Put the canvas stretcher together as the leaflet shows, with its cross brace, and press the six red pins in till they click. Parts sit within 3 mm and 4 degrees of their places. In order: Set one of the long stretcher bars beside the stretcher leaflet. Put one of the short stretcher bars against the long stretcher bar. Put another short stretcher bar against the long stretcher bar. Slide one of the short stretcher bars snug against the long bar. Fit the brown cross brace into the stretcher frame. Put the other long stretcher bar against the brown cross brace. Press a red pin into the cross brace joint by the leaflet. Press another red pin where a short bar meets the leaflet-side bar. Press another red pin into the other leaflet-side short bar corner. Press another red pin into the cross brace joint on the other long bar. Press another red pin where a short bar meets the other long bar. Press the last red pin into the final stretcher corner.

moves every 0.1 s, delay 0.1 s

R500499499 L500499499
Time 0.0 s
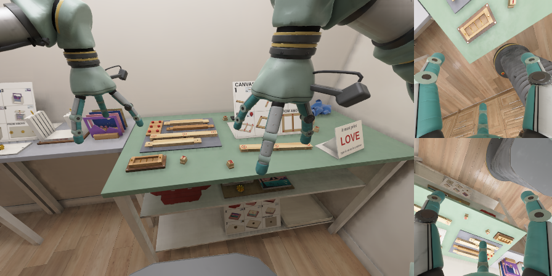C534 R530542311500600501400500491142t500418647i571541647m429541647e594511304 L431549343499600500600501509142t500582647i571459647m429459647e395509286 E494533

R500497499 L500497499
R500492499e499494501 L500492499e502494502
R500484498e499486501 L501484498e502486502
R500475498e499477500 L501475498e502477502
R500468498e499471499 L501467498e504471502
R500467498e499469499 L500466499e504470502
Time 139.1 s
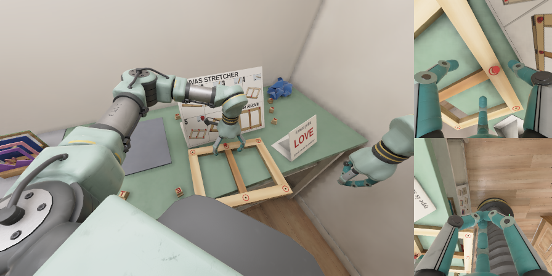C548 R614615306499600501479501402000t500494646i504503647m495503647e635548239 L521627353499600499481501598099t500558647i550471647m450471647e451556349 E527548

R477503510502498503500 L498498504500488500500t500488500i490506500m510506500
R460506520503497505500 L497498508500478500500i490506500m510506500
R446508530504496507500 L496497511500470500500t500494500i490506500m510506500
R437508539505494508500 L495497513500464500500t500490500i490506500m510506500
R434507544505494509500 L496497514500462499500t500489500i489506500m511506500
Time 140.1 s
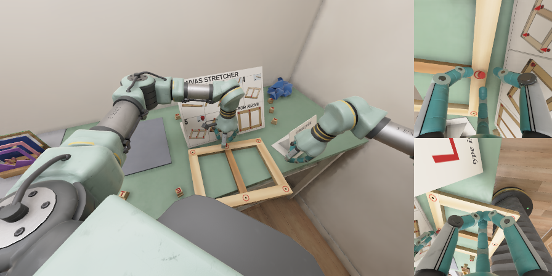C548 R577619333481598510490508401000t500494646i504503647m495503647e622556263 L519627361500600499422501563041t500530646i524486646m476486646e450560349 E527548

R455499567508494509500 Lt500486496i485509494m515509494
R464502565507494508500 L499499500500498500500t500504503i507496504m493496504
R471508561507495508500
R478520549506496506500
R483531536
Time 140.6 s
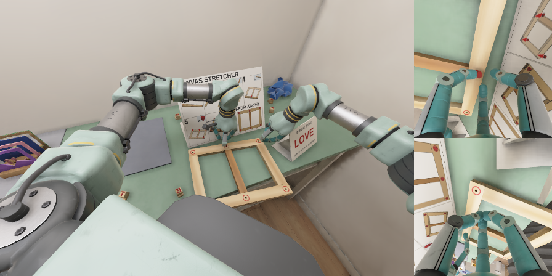C548 R561620359469594516497516401000t500494646i504503647m495502647e604560281 L519627362500600499417501556032t500525646i520489646m480488646e450560348 E527548

R488536521503499502500 L500498498t500501500
R492532511 Li501499500
R495525504
R497518500
R498511499
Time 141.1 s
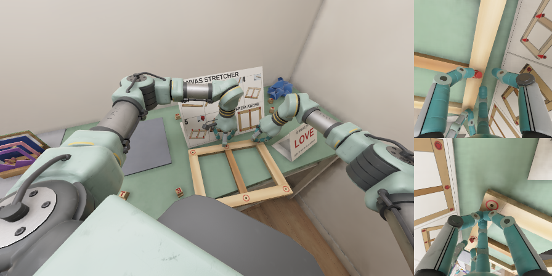C548 R556633367466592518498518402000t500494646i504503647m495503647e591568287 L519627362500600499417501556037t500527647i523487646m477487646e449560348 E527548

hold
hold
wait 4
L501500499
hold
hold
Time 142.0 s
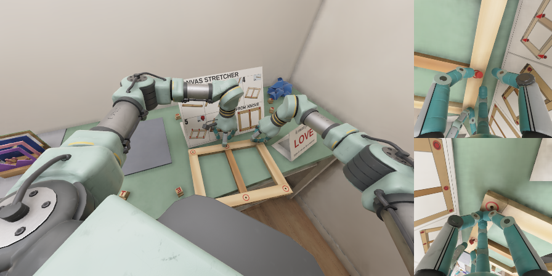C548 R556633368466592519498519402000t500494646i504503646m494502647e590569289 L519626362500600499417501556037t500527647i523487646m477487646e450560349 E527548

L500499500
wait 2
L500504500
L501510499
L501514499
L501514499
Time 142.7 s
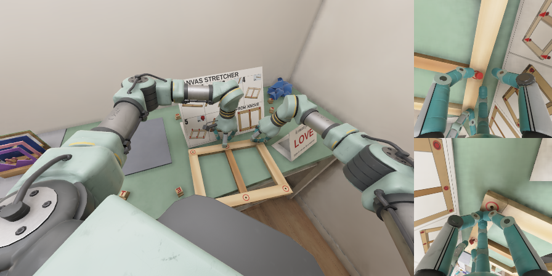C548 R556633368466592519498519402000t500494646i504503646m494502647e590569289 L519628362500600499417501556037t500527647i523487646m477487646e450561349 E527548

L500509500
hold
hold
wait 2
Li497502501m503502501
hold
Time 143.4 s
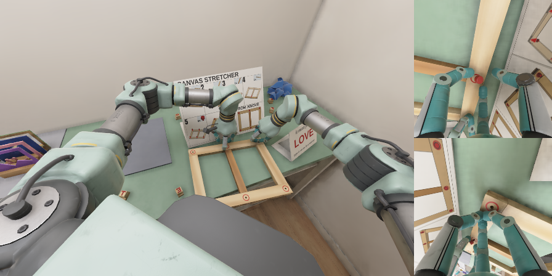C548 R556633368466592519498519402000t500494646i504503646m494502647e590569289 L520632362500600499417501556037t500527647i523487646m477487647e451563349 E527548

hold
Li497502501m503501501
Li497502501m503501501
Lm503501501
Li496502500m504502500
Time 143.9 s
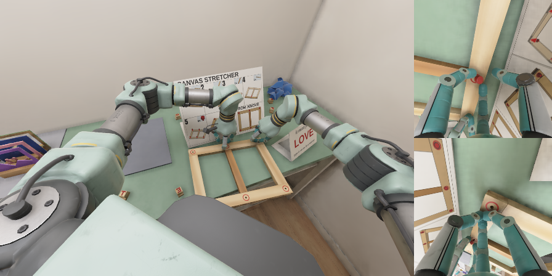C548 R556633368466592519498519402000t500494646i504503646m494502647e590569289 L520632362500600499417501556031t500527647i519489648m481489648e451563349 E527548

Li495503499m505503499
Li495503499m505503499
Li495503499m505503499
Li495503498m505503498
Li494502498m506503498
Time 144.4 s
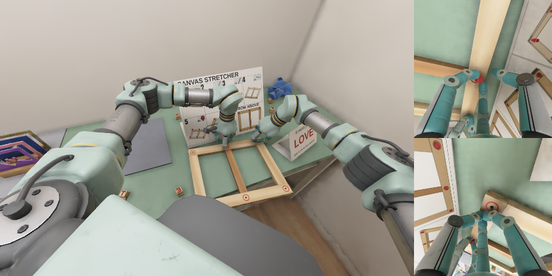C548 R556633368466592519498519402000t500494646i504503646m494502647e590569289 L520632362500600499417501556024t500527647i514492648m486492648e451563349 E527548

hold
Li495501499m505501498
L500499499
hold
L502498498
